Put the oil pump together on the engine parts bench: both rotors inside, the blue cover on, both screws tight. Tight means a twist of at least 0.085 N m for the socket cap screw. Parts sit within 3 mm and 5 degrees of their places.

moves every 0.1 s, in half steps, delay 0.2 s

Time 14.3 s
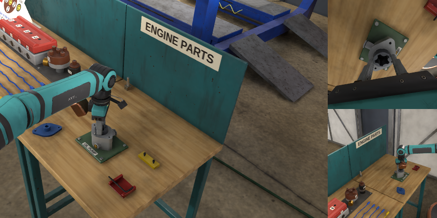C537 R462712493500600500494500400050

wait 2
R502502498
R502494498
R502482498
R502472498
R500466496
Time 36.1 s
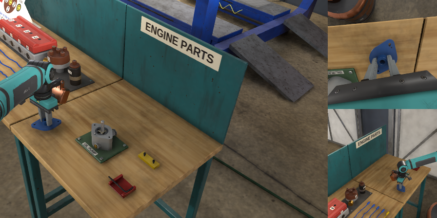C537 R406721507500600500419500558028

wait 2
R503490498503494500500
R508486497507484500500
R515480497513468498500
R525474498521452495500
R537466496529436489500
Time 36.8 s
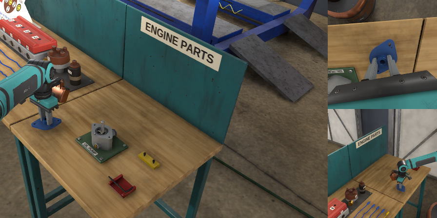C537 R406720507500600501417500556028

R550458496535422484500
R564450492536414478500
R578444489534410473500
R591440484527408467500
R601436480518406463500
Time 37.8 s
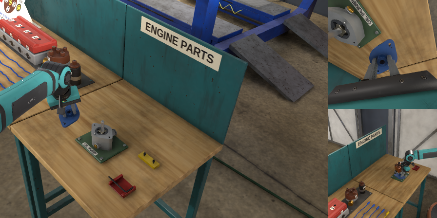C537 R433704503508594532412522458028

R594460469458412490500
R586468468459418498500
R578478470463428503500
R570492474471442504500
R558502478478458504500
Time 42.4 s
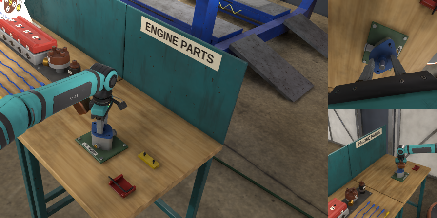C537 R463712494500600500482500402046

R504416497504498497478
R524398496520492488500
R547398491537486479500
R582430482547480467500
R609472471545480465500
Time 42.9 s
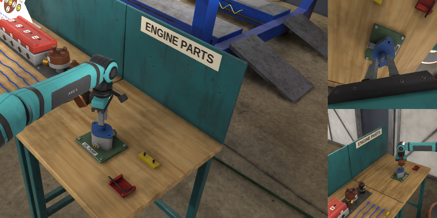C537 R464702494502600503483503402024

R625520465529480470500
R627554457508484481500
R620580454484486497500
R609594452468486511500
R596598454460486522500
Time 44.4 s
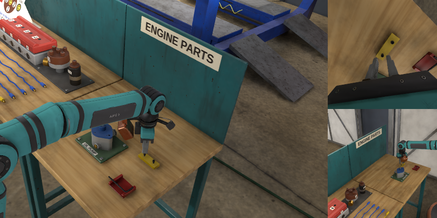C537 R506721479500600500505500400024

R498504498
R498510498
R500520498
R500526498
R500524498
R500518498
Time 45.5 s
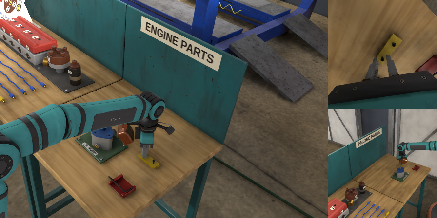C537 R506727479500600500505500400024

hold
hold
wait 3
R498490498
R498482498
R498464498
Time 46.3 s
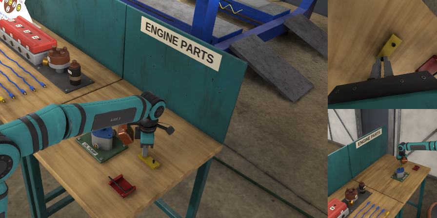C537 R507727479500600500505500400009

R500452498
R500450498
R500456498
hold
hold
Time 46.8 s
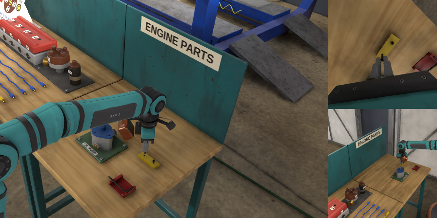C537 R507721479500600500505500400009

R500492498
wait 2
R498496498
hold
R492488502504496496500
R486476505511488491500
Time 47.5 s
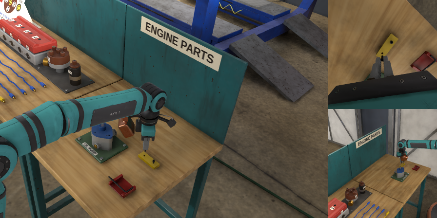C537 R507718479500600500505500400009

R469458518521476477500
R452440531533464466500
R429424543536452462500
R409412549534446463500
R394410552523442470500
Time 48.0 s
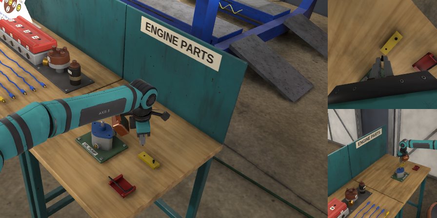C537 R502712482510599511519509402009

R384412554510442480500
R375422552495440491500
R369432550479438503500
R361452546461436514500
R359476544450436521500
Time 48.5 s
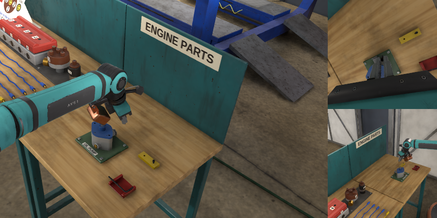C537 R482696492518595527555513418009

R377514536451444521500
R401544528460456517500
R433564517475472511500
R460566510488484507500
R481554504
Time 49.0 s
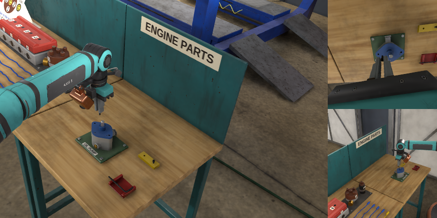C537 R458696500502600504581500442009

R490540499
hold
hold
R499502498
hold
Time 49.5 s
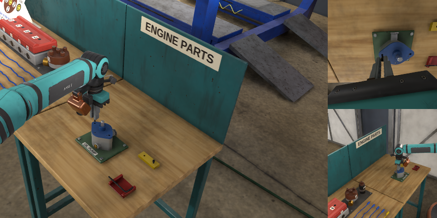C537 R455705501500600500584500445009

hold
hold
R499502498
R499506498
R498512497
R498518497
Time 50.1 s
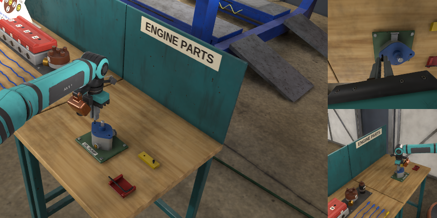C537 R455706501500600500584500445009

R498520497
R499520498
R501518497
R501512497
hold
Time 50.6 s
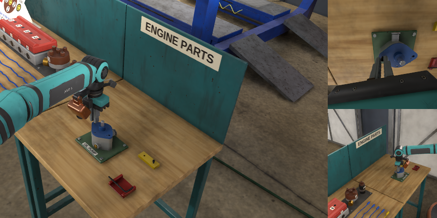C537 R455710501500600500584500445009

R499502498
R499500498
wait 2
R499500498500544500500
R499500498500588500500
R499500498500624500500
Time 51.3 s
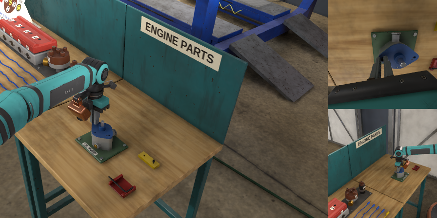C537 R455711501500600500584500445009

R499500499501640499500
R500500497501646498500
R499500497501648498500
R499500498500650500500
R500500498502650500500
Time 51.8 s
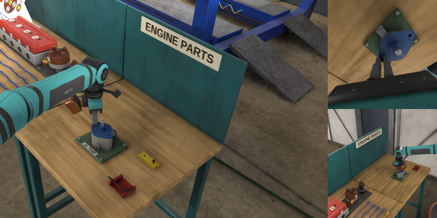C537 R455711501500600500518500402009

R500500498502650500500
R499500498502648499500
R499500498500648500500
R500500497500650500500
R500500497500650500500
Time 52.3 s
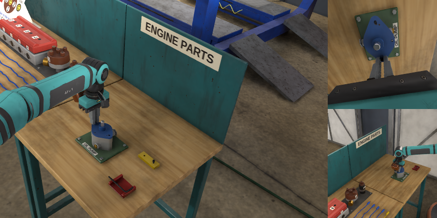C537 R455711502500600500428500431009

R499500497501650498500
R499500498501650498500
R498500496500650498500
R498500496500650498500
R499500496500648500500
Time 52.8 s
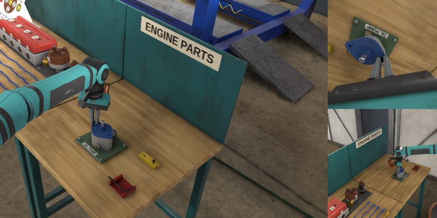C537 R455711502500600500402500522009

R498500497500648500500
R497500497500650500500
R498500496498650499500
R499500497498650499500
R499500498500650500500
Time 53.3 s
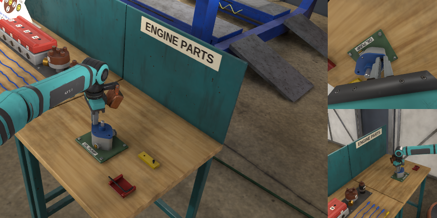C537 R455711501500600501464499593009

R498500498500650500500
R498500498500650500500
R497500499500648500500
R499500498500648500500
R499500499500648500500
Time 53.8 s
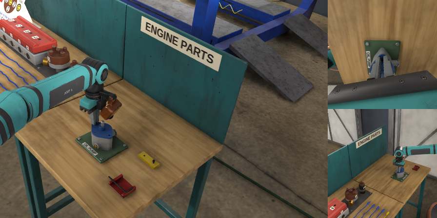C537 R455711501501600500559499581009

R498500499500650500500
R499500497500642500500
R499500498502606501500
R498500498502564502500
hold
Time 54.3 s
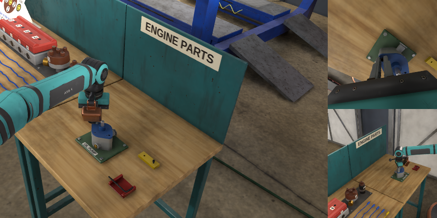C537 R455711501501600500600499498009

hold
R500500498500504500500
hold
hold
R500500498500500500515
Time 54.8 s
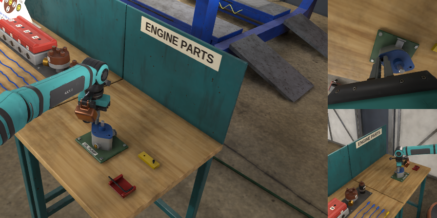C537 R455711501500600500598500479009

R500500498500500500507
hold
hold
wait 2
R498496498500492500500
R498496498500456500500
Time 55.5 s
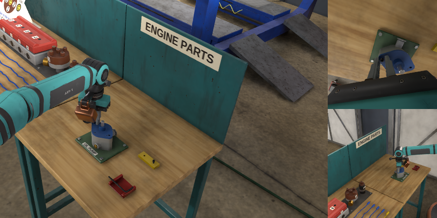C537 R455712501500600500598500479016

R498496498500412500500
R500496498500378500500
R500498496500362500500
R499498496500356500500
R499498497500352500500
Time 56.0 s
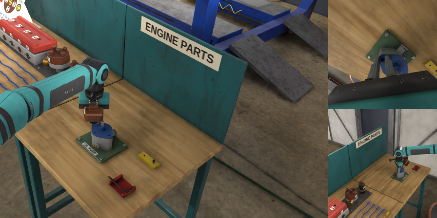C537 R455712502500600500598500522016

R499496497500352500500
R498496499500352500500
R499496498500352500500
R498496496503352501500
R499498496502352501500
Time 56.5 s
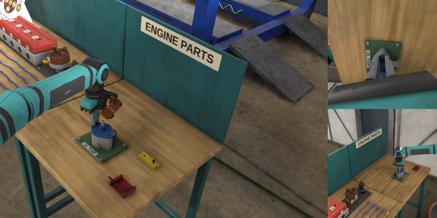C537 R455712501500600499536501593016

R500498496502352500500
R498498498500352500500
R499496497500352500500
R499496497500352500500
R500496497502352501500
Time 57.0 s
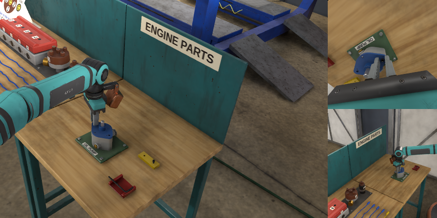C537 R455712501500600500442500582016

R499498498501352502500
R499498498500352500500
R499498498500352500500
R500496498500352500500
R498496498500352500500
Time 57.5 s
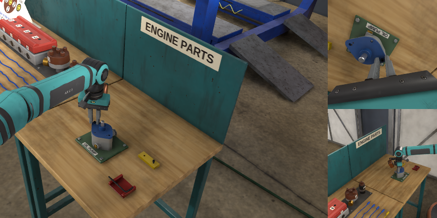C537 R455712501500600500400500497016

R499496497500352500500
R499498497500352500500
R500498497499352502500
R500498497498352501500
R499496498499350503500
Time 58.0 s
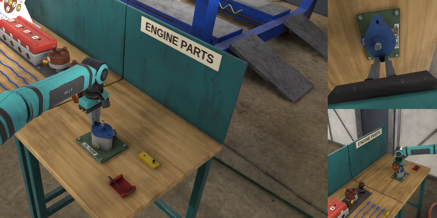C537 R455712501501600500447501415016

R499496498501350502500
R498496498500352500500
R498498498500352500500
R499498497500360500500
R499498497500396500500
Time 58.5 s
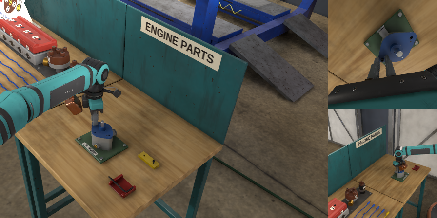C537 R455711501500600500542500409016

R500498497500438500500
hold
hold
hold
hold
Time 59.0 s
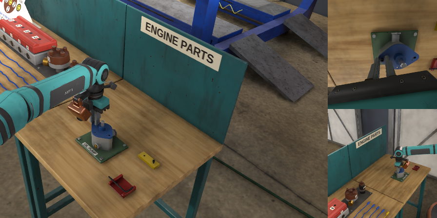C537 R455712501500600500584500445016

R499496498500500500484
hold
hold
hold
R499496498500508500500
R499496498500544500500
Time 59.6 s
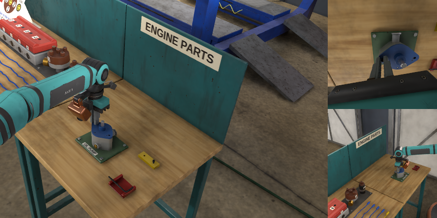C537 R455712501500600500584500446009

R499496498502586499500
R499496498502622499500
R499496499501638499500
R500496497500646500500
R499496497500648500500
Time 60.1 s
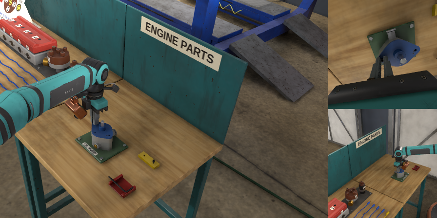C537 R455712501500600500561500421009

R499496498502648501500
R498496498502648498500
R498496498502648498500
R499496498502648499500
R499496498502648499500
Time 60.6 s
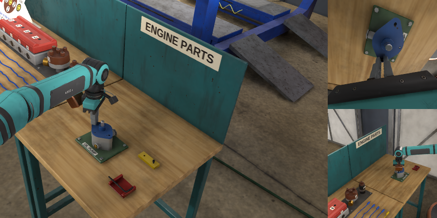C537 R455712501500600500469500405009

R499496498502648499500
R500496497500648500500
R499496497500648500500
R499496498501648498500
R498496498500648498500
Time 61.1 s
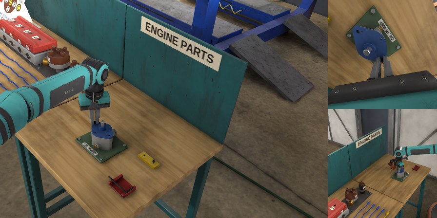C537 R455712501500600500404500474009

R500496498500648498500
R499496498500648500500
R499496498500648500500
R499496498502650499500
R500496497500650497500
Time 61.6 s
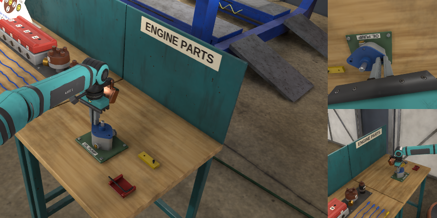C537 R455712501500600500425500566009

R499496497501648498500
R499496498500648500500
R498496498500648500500
R500496498500648500500
R499496498500648500500
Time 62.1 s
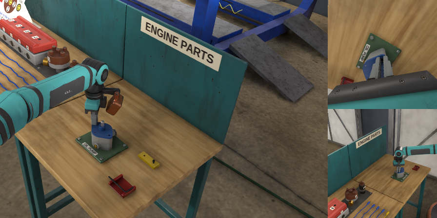C537 R455712501500600501514499599009

R499496498500648500500
R499496499500648500500
R500496497500648500500
R499496497500642500500
R499496498500606500500
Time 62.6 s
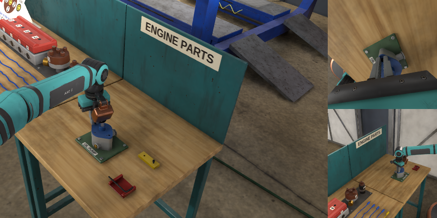C537 R455712501500600500590499543009

hold
hold
hold
hold
hold
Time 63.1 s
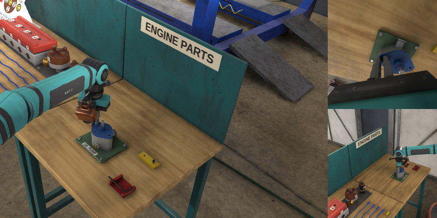C537 R455712501500600500598500480009

R500496498500500500514
R500496498500500500507
hold
hold
R499498496500494500500
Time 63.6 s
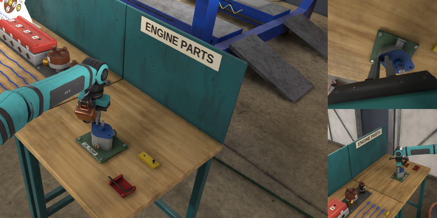C537 R455712502500600500598500479016

R497498497500456500500
R497498497500414500500
R498498498500378500500
R500498498500362500500
R500496498500354500500
R499496497500352500500
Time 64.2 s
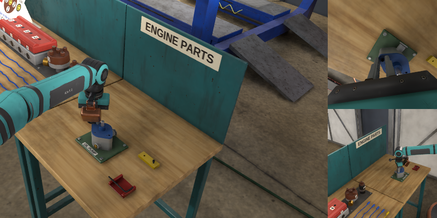C537 R455712501500600500599500512016

R499496497500352500500
R498498496502352501500
R499498498501352502500
R499498498500352500500
R499496498500352500500
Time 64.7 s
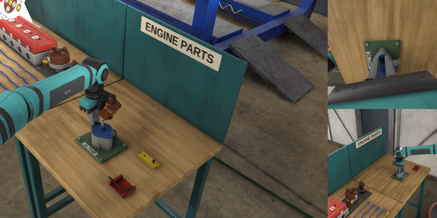C537 R455712501500600500546500589016

R500496498500352500500
R498496496500352500500
R499498497502352501500
R497498496502352501500
R500498497502352501500
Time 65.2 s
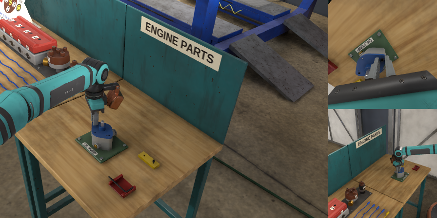C537 R455712502500600500451500587016

R500498497500352500500
R499496498500352500500
R499496498500352500500
R498496498500352500500
R498498498500352500500
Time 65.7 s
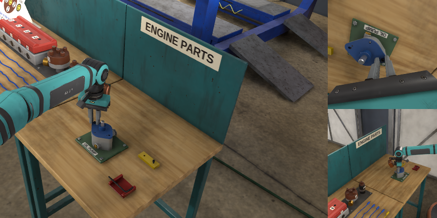C537 R455712501500600500400500507016

R499498497499352502500
R499498497499352502500
R500498497499350502500
R500496497500350500500
R499496498500352500500
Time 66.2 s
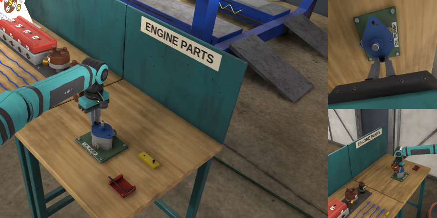C537 R455712501500600500439500421016

R499496498500352500500
R498498498500352500500
R498498498500352500500
R499498497500358500500
R499496497500396500500
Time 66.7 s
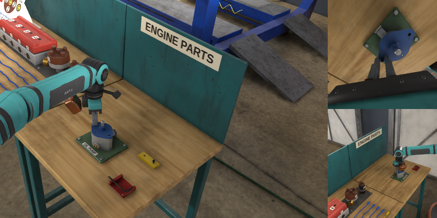C537 R455712501500600500533500405016

R500498497500438500500
hold
hold
hold
R499496498
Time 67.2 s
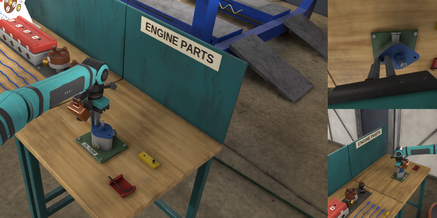C537 R455712501500600500583500445016

R499496498500500500484
hold
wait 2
R498498497500508500500
R498498497500544500500
R498498497500586500500
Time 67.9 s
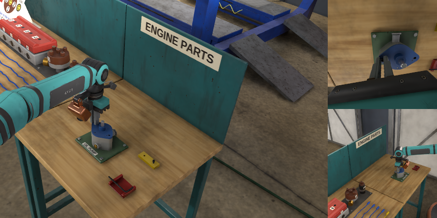C537 R455712501500600500584500446009

R498498497500622500500
R497498497500638500500
R500498497500646500500
R499498497500648500500
R499498498500648500500
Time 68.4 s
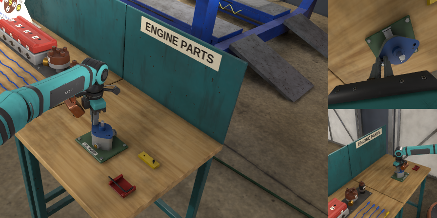C537 R455712501500600500545500411009

R498498498500648500500
R498498498502648500500
R499498498502648499500
R499498498502648499500
R499498498502648499500
